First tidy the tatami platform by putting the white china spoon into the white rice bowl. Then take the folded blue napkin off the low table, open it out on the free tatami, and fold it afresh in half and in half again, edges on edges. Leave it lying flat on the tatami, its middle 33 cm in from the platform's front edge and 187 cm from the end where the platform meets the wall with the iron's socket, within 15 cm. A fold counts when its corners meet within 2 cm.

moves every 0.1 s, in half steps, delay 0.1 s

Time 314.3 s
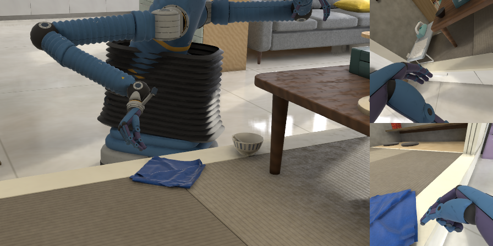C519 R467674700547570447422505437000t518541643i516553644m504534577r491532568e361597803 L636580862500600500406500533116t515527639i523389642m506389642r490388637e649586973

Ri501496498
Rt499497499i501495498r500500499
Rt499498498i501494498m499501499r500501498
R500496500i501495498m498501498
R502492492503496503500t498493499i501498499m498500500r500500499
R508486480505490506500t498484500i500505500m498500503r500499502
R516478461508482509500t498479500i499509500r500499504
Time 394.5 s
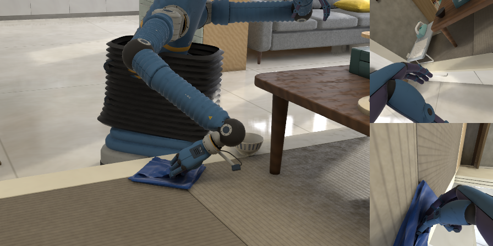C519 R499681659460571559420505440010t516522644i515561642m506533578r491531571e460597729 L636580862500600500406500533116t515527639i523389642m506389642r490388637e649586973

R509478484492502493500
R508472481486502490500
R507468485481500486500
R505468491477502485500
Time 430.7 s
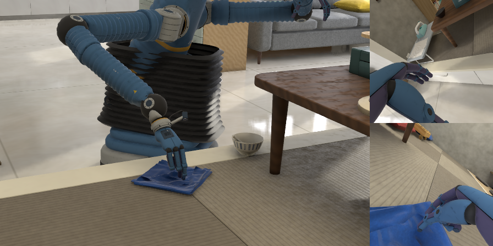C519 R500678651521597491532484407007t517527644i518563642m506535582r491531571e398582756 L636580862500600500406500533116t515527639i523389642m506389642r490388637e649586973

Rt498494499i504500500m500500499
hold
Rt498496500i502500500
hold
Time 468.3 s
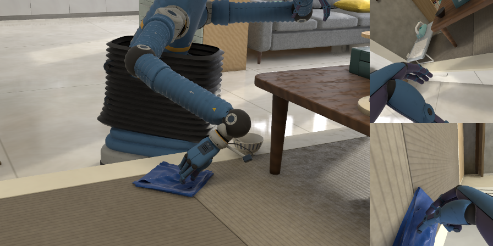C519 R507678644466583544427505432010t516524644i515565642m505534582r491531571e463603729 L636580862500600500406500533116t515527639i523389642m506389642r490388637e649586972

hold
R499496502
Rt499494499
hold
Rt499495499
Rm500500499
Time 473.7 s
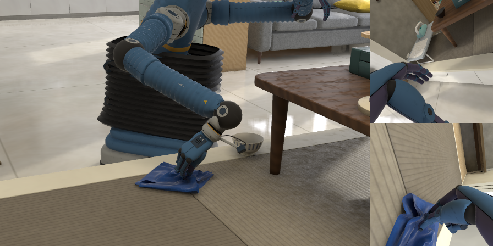C519 R505676645474590536426505433000t515529644i515545643m506536579r491535560e452598731 L636580862500600500406500533116t515527639i523389642m506389642r490388637e649586972

R501502498503500503500
R501508496507498506500
R504514493508498507500
R507518492510498509500
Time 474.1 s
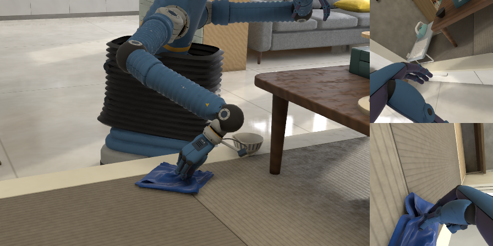C519 R505678645471588538426505433000t515529644i515545643m506536579r491535560e455599730 L636580862500600500406500533116t515527639i523389642m506389642r490388637e649586973

R506516493510498509500
R503510497506498508500
R501504498503498505500e535512496
R502500501501498502500
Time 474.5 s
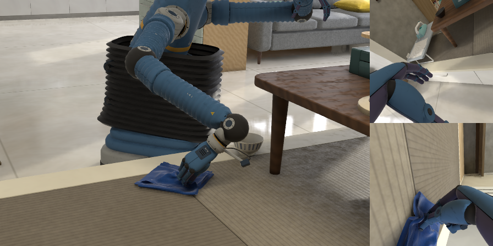C519 R506682643466583543426505433000t515529644i515545643m506536579r491535560e462604730 L636580862500600500406500533116t515527639i523389642m506389642r490388637e649586972

hold
R498496501
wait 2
Rt500507500i501495497m500500497
R499496502t500499500i500505499m500499498r500498504
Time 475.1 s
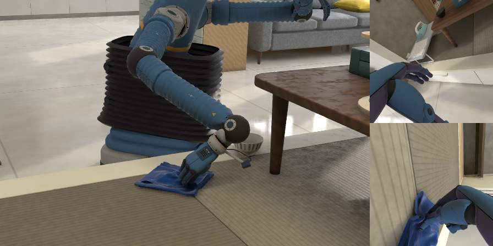C519 R506682643465583544427505432000t515529644i515545643m506536579r491535560e464604729 L636580862500600500406500533116t515527639i523389642m506389642r490388637e649586973

Rt500491500i500516499m500499501r500498507
Rt499487500i499520500r500499507
Rt499487500i500515501m500499501r500499507
Rt498490500r500499504
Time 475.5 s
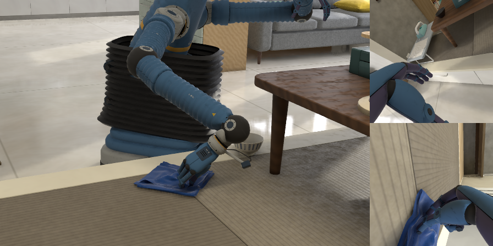C519 R506682643465583544427505432013t516521644i515563642m506534581r491533567e464604729 L636580862500600500406500533116t515527639i523389642m506389642r490388637e649586972

hold
hold
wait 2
R499490502499500498500t498498499
R499486504495500494500t499501500i500496499
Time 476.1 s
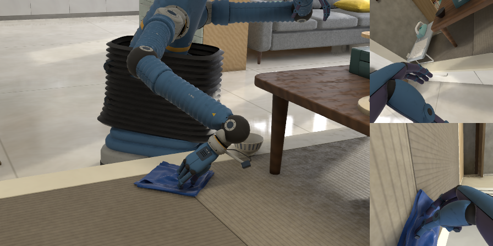C519 R506682643465583544427505432020t516515645i515565642m506533581r491532570e464604729 L636580862500600500406500533116t515527639i523389642m506389642r490388637e649586972

R497476503490500491500t499507501i500492498m501501497r500500497
R498470506487502488500t499502500i500501500m501501499r500499500
R496466507486502485500r500500501
R498468508486502485500
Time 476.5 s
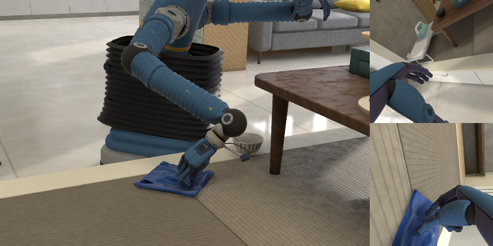C519 R506679643470587539427505432013t516520645i515561641m506534580r491531569e458600730 L636580862500600500406500533116t515527639i523389642m506389642r490388637e649586973

R497474503489500488500
R499482502492500493500
hold
hold
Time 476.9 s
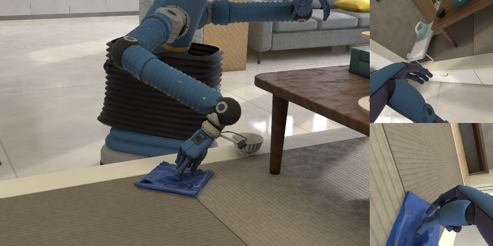C519 R506675644477592531427505432017t516517644i515566642m506534581r491532571e450596731 L636580862500600500406500533116t515527639i523389642m506389642r490388637e649586973

hold
hold
hold
R499494502499496498500t499503499i500497500m500501500
R499494504497490495500t499505499i500495500
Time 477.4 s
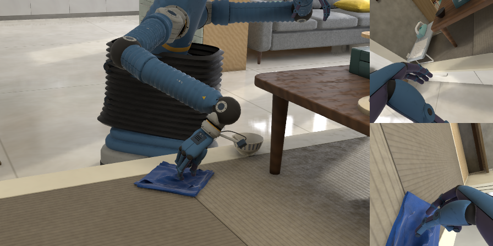C519 R506674644478593530427505432017t516518644i515566642m506534581r491532571e450596731 L636580862500600500406500533116t515527639i523389642m506389642r490388637e649586972

R497492503495480490500t499501499i500499500
R499490504492472485500t499503500i500495499m500500499r500500498
R497488503491468483500t499499499i500498500m500499501r500499500
R499490504493468483500r500500501
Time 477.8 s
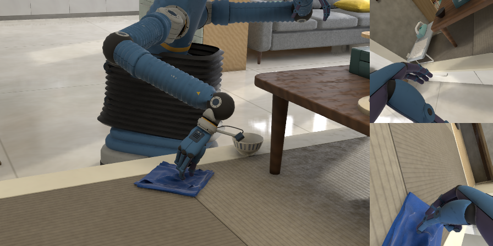C519 R506674644481595523439507421009t517524644i515561642m506535580r491532570e443592733 L636580862500600500406500533116t515527639i523389642m506389642r490388637e649586973

R499492504493468483500r500500501
R499492504491468483500
R497488503491468483500
R498488501491468483500
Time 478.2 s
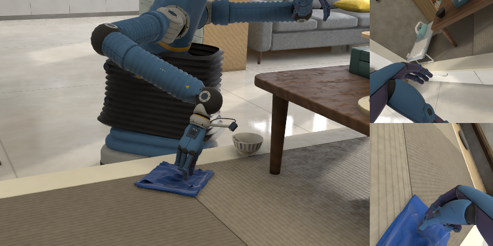C519 R507673644487598513461507408008t517525644i515561642m506535581r491531571e432586737 L636580862500600500406500533116t515527639i523389642m506389642r490388637e649586973

R497490503493468483500
R497492503493468483500t499497499m500500501
R496494501494466484500e471490514
R496496501496466484500
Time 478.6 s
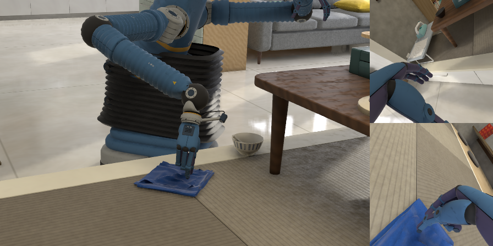C519 R507672643496600506484506401008t517525644i515561642m506535581r491531571e423580741 L636580862500600500406500533116t515527639i523389642m506389642r490388637e649586972

R496498501498466487500
R496500501500464487500
R498502501500464487500
R496500501500464487500
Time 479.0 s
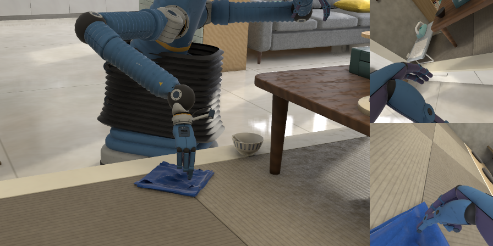C519 R507673643504600506511505401008t517525644i515561642m506535582r491531571e417577744 L636580862500600500406500533116t515527639i523389642m506389642r490388637e649586973

R496498501500466487500t499497498
R496500499500466487500
R496500499500464487500e496518501
R496498499500466487500
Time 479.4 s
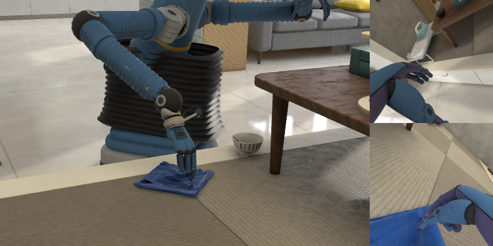C519 R506674643511599507536503407006t517527644i515561642m506535582r491531571e414576746 L636580862500600500406500533116t515527639i523389642m506389642r490388637e649586973

R498498499498476491500
R499496502500484494500
hold
hold
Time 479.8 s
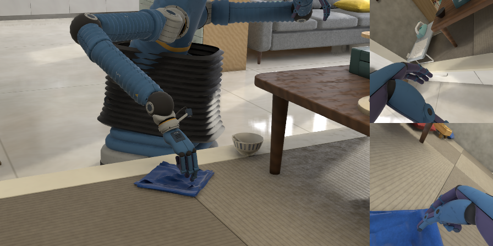C519 R506675643515598509551500414005t517528644i515561642m506535582r491531571e412579747 L636580862500600500406500533116t515527639i523389642m506389642r490388637e649586973

hold
R501498498498500499500
R501504496
R504512493
R507518492498500499500
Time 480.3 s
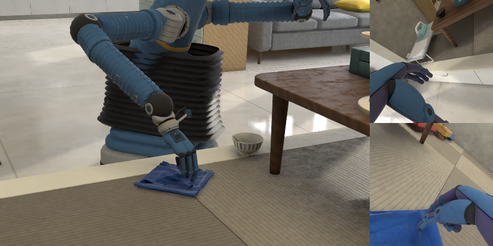C519 R507675642515598508551499414005t517528644i515561642m506535582r491531571e412580747 L636580862500600500406500533116t515527639i523389642m506389642r490388637e649586973

R504520495
R502518499
R500510500
R499506502t498494499
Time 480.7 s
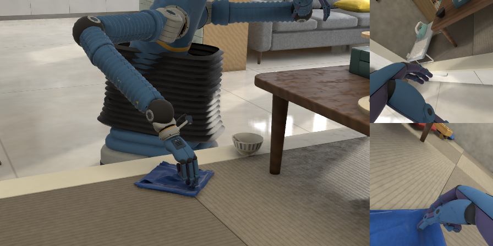C519 R508680641516598508551499414005t517528644i515561642m506535582r491531571e415581745 L636580862500600500406500533116t515527639i523389642m506389642r490388637e649586972

Rm500499500
Rt498495499
Rt498495499
Rm500500499
Rt497495500
Rt497495500
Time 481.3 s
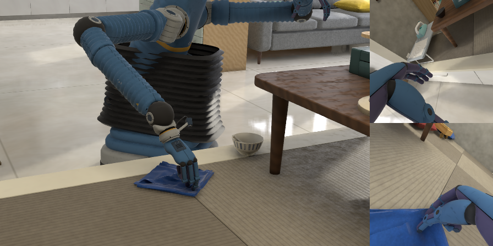C519 R508682641516598508551499414007t516525644i515561642m506535581r491531571e415581745 L636580862500600500406500533116t515527639i523389642m506389642r490388637e649586973

Rt498503500i499497500
Rt499505500i499495500
Ri500495500
Rt499505500i500494500
